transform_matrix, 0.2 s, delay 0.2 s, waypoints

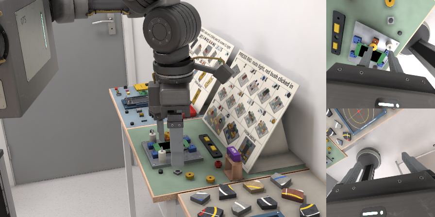R 487 -385 342, 0 0 -100, 0 -100 0, 110. L 457 144 94, 0 0 -100, -88 -47 -1, 42. Base. Camera 495 -1078 699, -4 92 -39, 100 2 -5
right matrix: 1.000 0.000 0.001 0.487 0.000 -1.000 0.000 -0.385 0.001 0.000 -1.000 0.342; gripper: 0.110
left matrix: 0.467 -0.884 0.005 0.457 -0.884 -0.467 0.002 0.144 0.001 -0.005 -1.000 0.094; gripper: 0.042
base: 0.000 0.000 0.000

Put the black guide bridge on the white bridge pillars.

right matrix: 1.000 0.000 0.000 0.487 0.000 -1.000 -0.001 -0.385 0.000 0.001 -1.000 0.342
left matrix: 0.404 -0.915 0.000 0.534 -0.915 -0.404 -0.006 0.197 0.005 0.003 -1.000 0.069
base: 0.000 0.000 0.001
